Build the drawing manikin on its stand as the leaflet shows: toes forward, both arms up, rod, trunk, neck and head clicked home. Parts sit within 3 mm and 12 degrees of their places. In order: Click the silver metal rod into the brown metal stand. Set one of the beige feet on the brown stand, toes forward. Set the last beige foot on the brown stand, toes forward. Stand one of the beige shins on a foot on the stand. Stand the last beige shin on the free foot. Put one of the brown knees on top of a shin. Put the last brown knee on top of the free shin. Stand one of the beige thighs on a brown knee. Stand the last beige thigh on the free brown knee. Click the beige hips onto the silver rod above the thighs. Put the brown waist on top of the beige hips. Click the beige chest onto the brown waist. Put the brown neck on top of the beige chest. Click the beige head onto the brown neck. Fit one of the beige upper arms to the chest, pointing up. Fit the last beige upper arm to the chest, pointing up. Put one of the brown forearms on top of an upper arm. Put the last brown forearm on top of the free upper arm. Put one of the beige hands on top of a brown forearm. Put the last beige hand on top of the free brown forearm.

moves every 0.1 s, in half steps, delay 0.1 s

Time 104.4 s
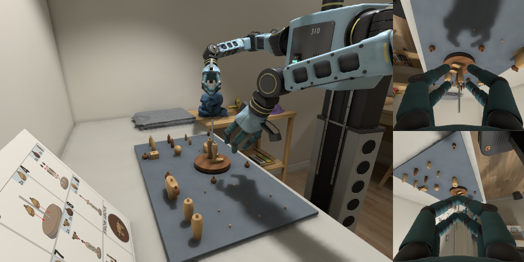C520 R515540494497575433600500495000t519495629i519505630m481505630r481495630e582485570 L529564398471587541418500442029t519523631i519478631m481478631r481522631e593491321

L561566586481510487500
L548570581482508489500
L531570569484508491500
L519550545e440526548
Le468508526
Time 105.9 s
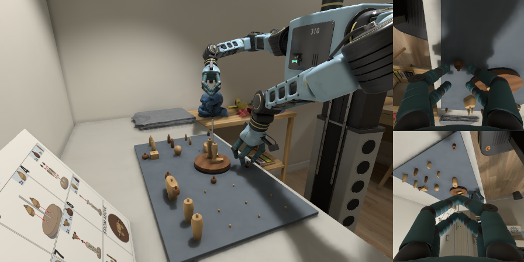C520 R515540494497575433600500495000t519495629i519505630m481505630r481495630e582485570 L540586417482594529414500448029t519523631i519478631m481478631r481522631e571501335

hold
hold
hold
Lt500495500i500505500m500505500r500495500
L502498498t500498500i500502500m500501500r500499500
Lt500496499i500507498m500506498r500494498
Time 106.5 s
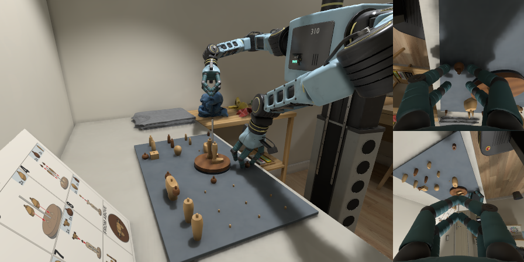C520 R515540494497574433600500495000t519495629i519505630m481505630r481495630e582485570 L539588418482594529415500448027t519522631i519478631m481479631r481521631e570503336

Lt500496499i500509498m500508498r500492498
Lt500496499i500508498
Lt500498501i500501501m500500501r500499501
Lt500503501i500496502m500500502r500499502
Lm500500502
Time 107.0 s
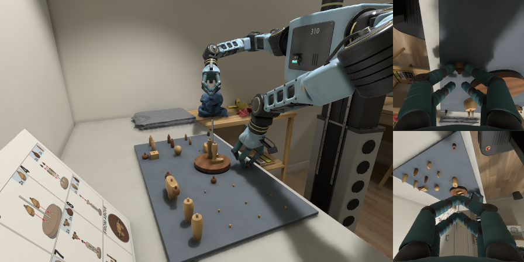C520 R515540494497574433600500495000t519495629i519505630m481505630r481495630e582485570 L539587418482594529415500448015t519517630i519486630m481487629r481513629e570503336

Lt500500501i500499500m500498501r500502501
Lt500495499i500506498m500503499r500497499
Lt500496500i500505500m500502500r500499500
Lt500499500i500500501m500501500r500499500
Lt500497499i500504499m500504499r500496499
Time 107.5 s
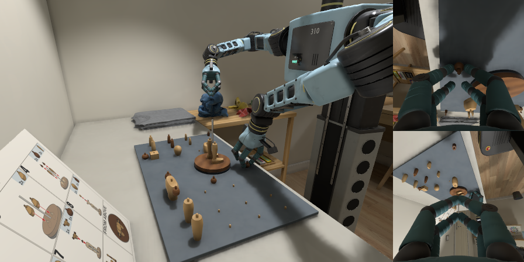C520 R515540494497574433600500495000t519495629i519505630m481505630r481495630e582485570 L539587418482594529415500448015t519517631i519485631m481487630r481513630e570503336

Lt500495498i500507497m500506498r500493498
hold
L502490500t500495498i500508497m500505498r500495498
L502476500t500495499
L494450499500502500500
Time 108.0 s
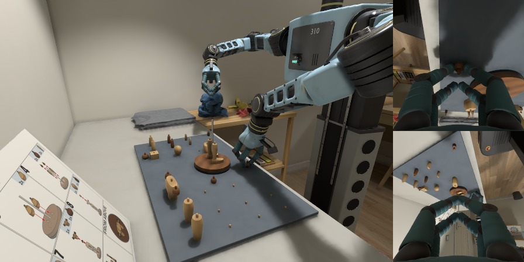C520 R515540494497574433600500495000t519495629i519505630m481505630r481495630e582485570 L539587418482594529415500448014t519516630i519486631m481492629r481507629e570503336

L484424499500506500500
L469402500500508500500e495442495
L459388500500510500500
L451382499500512500500
L447380498500512500500
